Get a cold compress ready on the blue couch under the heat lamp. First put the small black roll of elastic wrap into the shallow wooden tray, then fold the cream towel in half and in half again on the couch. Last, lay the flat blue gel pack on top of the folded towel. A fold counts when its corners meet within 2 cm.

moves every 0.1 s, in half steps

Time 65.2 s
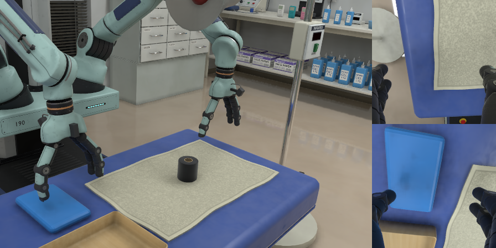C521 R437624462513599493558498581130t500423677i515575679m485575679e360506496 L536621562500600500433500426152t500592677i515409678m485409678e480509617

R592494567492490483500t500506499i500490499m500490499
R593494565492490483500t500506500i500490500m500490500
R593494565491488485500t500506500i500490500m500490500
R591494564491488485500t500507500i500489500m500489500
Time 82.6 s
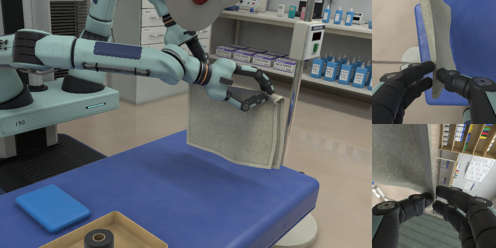C521 R558573506593527524522405521000t500487675i515510677m485508679e404552497 L513575551546589496431533435002t500515676i515493679m485488677e438480624

hold
hold
hold
hold
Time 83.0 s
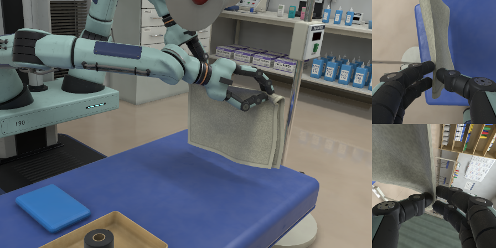C521 R558573506593527524522405521000t500487675i515510677m485508679e404552497 L513575551546589496431533435002t500515676i515493679m485488677e438480624

hold
hold
hold
hold
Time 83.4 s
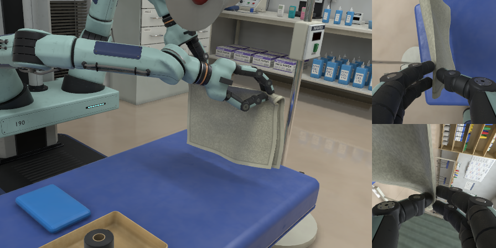C521 R558573506593527524522405521000t500487675i515510677m485508679e404552497 L513575551546589496431533435002t500515676i515493679m485488677e438480624

hold
hold
hold
hold
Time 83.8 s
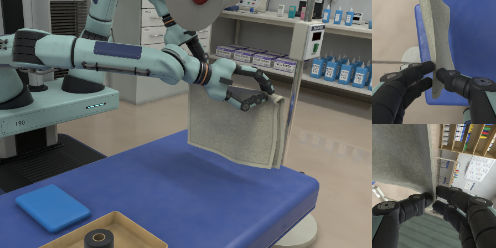C521 R558573506593527524522405521000t500487675i515510677m485508679e404552497 L513575551546589496431533435002t500515676i515493679m485488677e438480624

hold
L498500500
hold
hold
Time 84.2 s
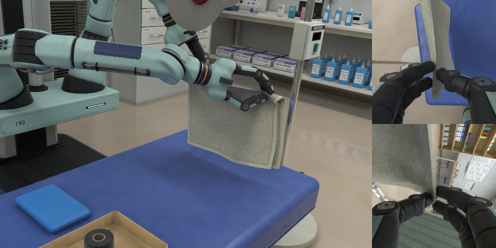C521 R558573506593527524522405521000t500487675i515510677m485508679e404552497 L513575551546589496431533435002t500515676i515493679m485488677e438480624

hold
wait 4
R498502493 L493506494500500498500
R491508487498500501500 L486510488
R479516476495500505500 L476516480503500497500
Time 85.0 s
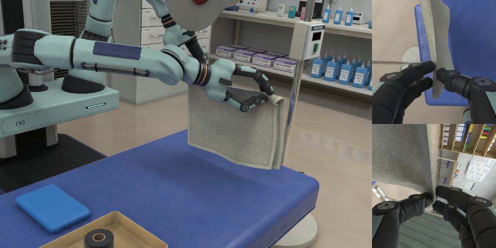C521 R557573505593528524523405521000t500487675i515510677m485508679e404552496 L512576550547588496432533435002t500515676i515493679m485488677e437480623

R471522468492500508500 L468524471505500495500
R459528457489500510500 L456532460506502493500
R449534448489500512500 L446536451506502491500
R442536442486500515500 L440538446506500491500
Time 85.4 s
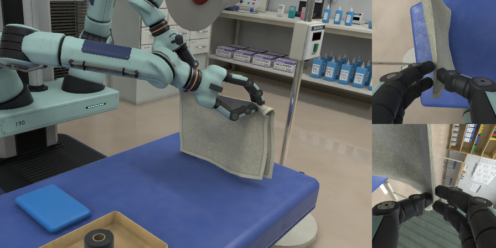C521 R549579498591535522529408527000t500487675i515510677m485508679e397549492 L504581542551586499433539437002t500515676i515493679m485488677e432482614

R439542439485500517500 L436542443507500489500i500525487
R439550439485500517500 L437552441507502489500
R438558437486500515500 L435560440507502489500e458534423
R438568437483500516500 L437570441507502489500
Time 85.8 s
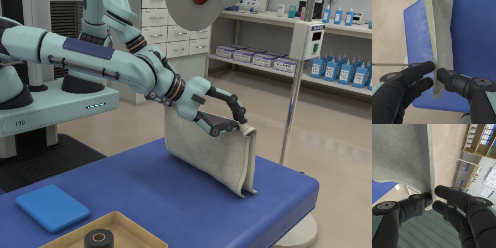C521 R536590486587547518538415536000t500487675i515510677m485508679e389545486 L491591531557582503436547439002t500515675i515493679m485488677e423487599

R437574439483500516500 L437576441507502489500
R437582439485500517500 L434582442506502491500
R438584437485502517500 L435584440506502491500
R437584439483500516500 L436586443507502489500
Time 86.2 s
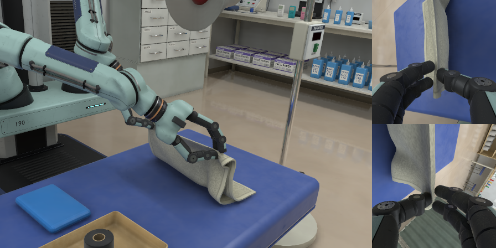C521 R523606473581557512547424544000t500487675i515510677m485508679e382545482 L479606519563577506439554442002t500514675i515492679m485487677e413499582

R437584439483500516500 L436588443507502489500
R437586439485500517500 L434588442507502489500
R439584439486500515500 L436586443506502491500
R445576447486500513500 L443578448504502491500
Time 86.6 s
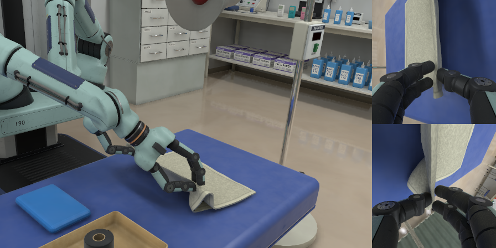C521 R510623461575566506555434552000t500487675i515510677m485507679e377548479 L466623507569572510443562446002t500514675i515492679m485487677e401517567

R454564455489500512500 L455566458504502493500
R469544469491500510500 L466546471
R479528478 L478530482500502498500
R492512490497500503500 L487516493500502498500
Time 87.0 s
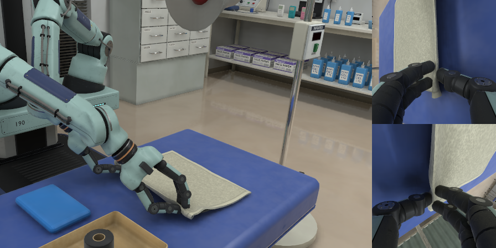C521 R503634454570571502558441555000t500487675i515510677m485507679e375550477 L459633501572569511445565448002t500514675i515492679m485487677e396529561

R497504495
L498502500
hold
hold
hold
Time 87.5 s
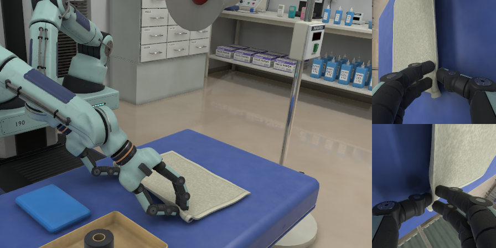C521 R502634454570572502559441555000t500487675i515510677m485507679e376550477 L459634500572569510445566448002t500514675i515492679m485487677e395530560

R500496500t500519490i500487494m500483491 L500498502t500481490i500519490m500512494
R500494500t500496499i500510500m500508499 L500494500t500504499i500493498m500491500
R500492498t500469502i500531502m500537500 L500490500t500531502i500464500m500472502
R500492498t500461502i500540501m500544500 L500490500t500541502i500456500m500463502
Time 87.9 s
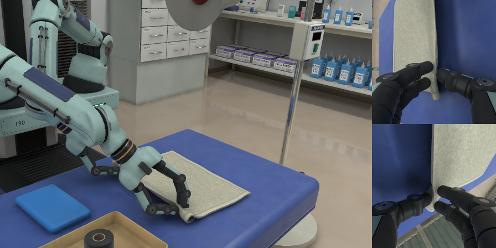C521 R502633454570572502559441556016t500480676i515520678m485517678e375549478 L459633500572569510445566448018t500521675i515484678m485478677e395529561

R500492500t500464501i500534501m500537500 L500490500t500536501i500462500m500468501
R498488500t500478499i500520499m500520498e494496499 L496490499t500523499i500480498m500480499
R485476488t500483499m500508499e483488496 L485480488495500503500t500519500i500492499m500491499
R475456477501500504500t500486499e478474498 L475462477490500506500t500518500
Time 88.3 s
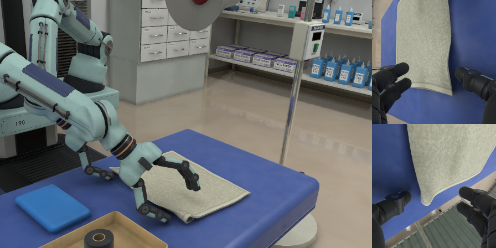C521 R501630453570572501559442556086t500445676i515554678m485554678e374547477 L458630499572569509445564447083t500552676i515447678m485446678e395527562

R480446481499498518500t500494500e510458519 L481448479488502515500t500513500m500499500
R492452492498496532500t500502500 L493444488488504524500t500499500
R497462505495488538500t500505501 L513452499491512527500t500494501
R492478516489472534500 L538474505500528525500
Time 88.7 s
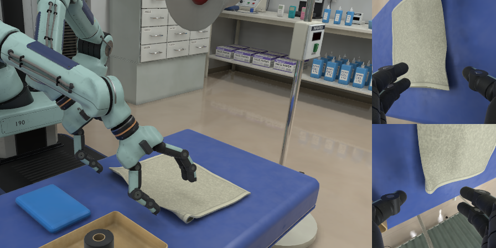C521 R498620450556583503566454559090t500442676i515555678m485554678e380540483 L455619496561579501434552445092t500560676i515446678m485445678e402514568

R487494528485456527500 L564492514509540521500t500496500
R485506533484446521500 L578504518514546518500
R483508533486444515500 L577506515516548517500e609476536
R483508535486442515500 L579508516516548517500e612486537
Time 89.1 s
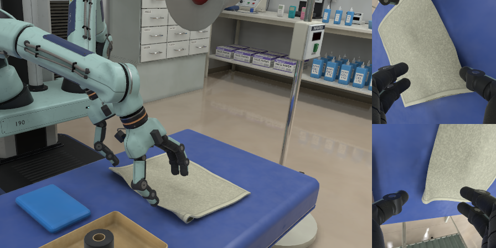C521 R494620456541591510547470583088t500444677i515555678m485554678e387541487 L469619499549587491415545474088t500556677i515446678m485445678e422507575

R483510535484442515500 L579508516515548516500e610494538
R483508535484444515500 L577508515515548516500e608502540
R483510535486444513500 L577508515515548516500
R483508533488446514500 L575508515515546516500
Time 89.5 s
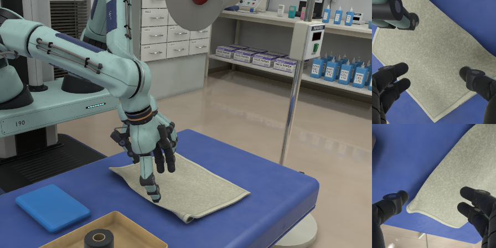C521 R490622463527595513511483598088t500444677i515555678m485554678e391541490 L485621502535593487407537510088t500556676i515446678m485445678e444507583

R485508533486448513500 L571508514513544514500
R486508531486450513500 L569508513513544514500
R484508531486450513500 L569508513513544514500e586544528
R484506531486450513500 L569508513513542514500
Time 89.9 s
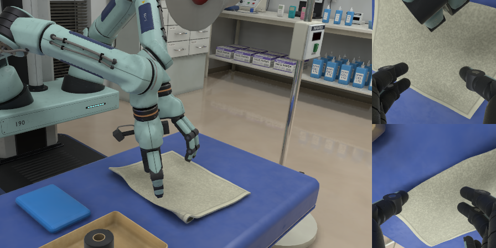C521 R487624470514598511475492597088t500444677i515555678m485554678e395540493 L499623504522597488413525542088t500556676i515446678m485445678e463514588

R486506531486452513500 L567508513513542514500
R484506529489452512500 L565508512513542514500
R486508531489452512500 L565510510513542514500
R487506528489458512500 L560508509512538511500
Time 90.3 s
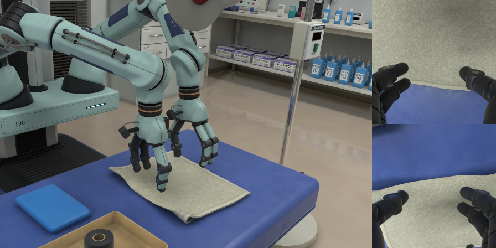C521 R483625476503600505443497582088t500444677i515555678m485554678e398537497 L513625507509599493428512568088t500556676i515446678m485445678e474526589

R491504518492474508500 L534504504507522506500
L512502503
hold
L500500500500500500500
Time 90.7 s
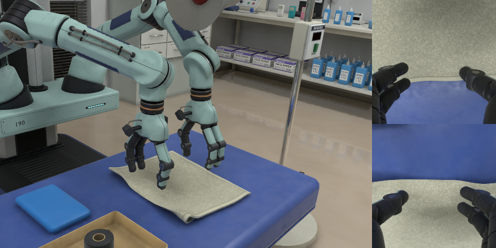C521 R482626478499600501434498575088t500444677i515555678m485554678e399536499 L517625508506600495434507575088t500556676i515446678m485445678e476531588

hold
hold
R500502500 L500502500
R502518499 L506518501503502503500
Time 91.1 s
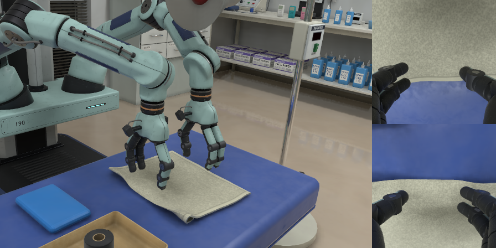C521 R482626478499600502435498576088t500444677i515555678m485554678e399536499 L517626508505600495435507575088t500556676i515446678m485445678e476531588

R503534497500502500500 L512534503505502505500
R503546495 L514546503505502505500
R501544496498502500500 L512542503505502505500
R501536496 L510536502
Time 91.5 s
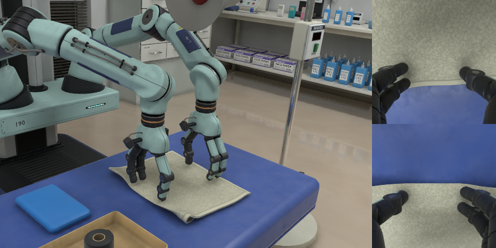C521 R483634477499600501435498576088t500444677i515555678m485554678e401540498 L519633508501600499436502576088t500556676i515446678m485445678e478540585

R500526500 L506528501
R500514500 L502514500
hold
Li500499500
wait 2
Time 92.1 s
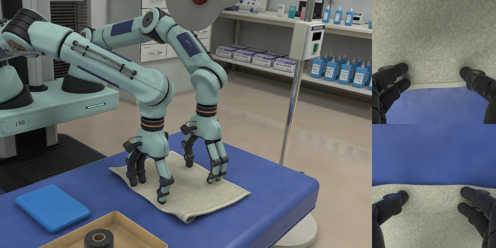C521 R483636477499600501435499576088t500444677i515555678m485555678e401542498 L520636508501600499436501577088t500556676i515446678m485446678e478542584

Ri500499500
Rt500503500i500496500m500496500 Lt500496500i500503500m500503500
Rt500505500i500495500m500495500 Lt500495500i500505500m500505500
Ri500495500m500495500 Lt500495500
R498508500t500505500i500495500m500494500 Lt500495500i500505500m500505500
Rt500505500i500495500 Lt500495500i500505500m500505500
Rt500505500i500495500m500495501 Lt500495500i500505500m500505500
Rt500505500i500495500m500495501 Lt500495500i500505500m500505500
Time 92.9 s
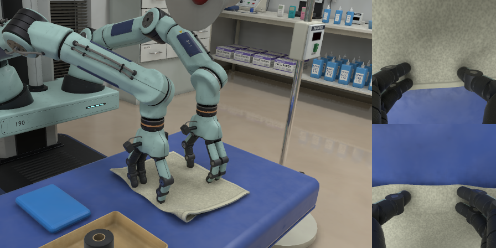C521 R483636477499600501435499576077t500449676i515548678m485550678e401542498 L520636508501600499436501577078t500551676i515451678m485451678e478542584

Rt500505500i500495500m500495500 Lt500495500i500505500m500505500
Rt500505500i500495500m500495500 Lt500495500i500505500m500505500
Rt500505500i500495500m500495500 Lt500495500i500505500m500505500
Rt500505500i500495500m500495500 Lt500495500i500505500m500505500
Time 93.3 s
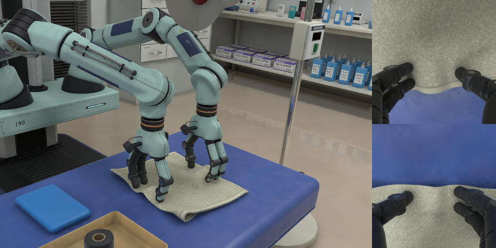C521 R483636477499600501435499576069t500453676i515543678m485547678e401542498 L520636508501600499436501577070t500548676i515455678m485455678e478542584

Rt500505500i500495500 Lt500495500i500505500m500505500
Rt500505500i500495500m500495500 Lt500495500i500505500m500505500
Rt500505500i500495500 Lt500495500i500505500m500505500
R498508500501500502500t500505500i500495500m500495501 Li500505500m500505500
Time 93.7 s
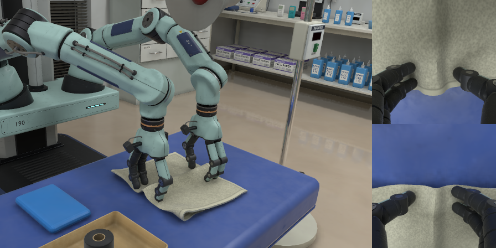C521 R483636477499600501435499576061t500457676i515539678m485543677e401542498 L520636508501600499436501577063t500544676i515459678m485459678e478542584

Rt500505500i500495500 Lt500495500i500505500m500505500
Rt500505500i500495500m500495501 Li500505500m500505500
Rt500505500i500495500m500495500 Lt500495500i500505500m500505500
Rt500505500i500495500m500495500 Lt500495500i500505500m500505500
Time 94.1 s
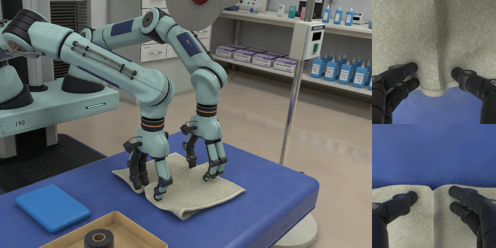C521 R483636477499600501435498576053t500461677i515534678m485539678e401542498 L520636508501600499436501577055t500541676i515463678m485463678e478542584

Rt500505500i500494500m500495500 Li500505500m500505500
Rt500505500i500494500m500495500 Lt500495500i500505500m500505500
Rt500505500i500494500m500495500 Lt500495500i500505500m500505500
Rt500505500i500494500m500495500 L502510500500500498500i500505500m500505500
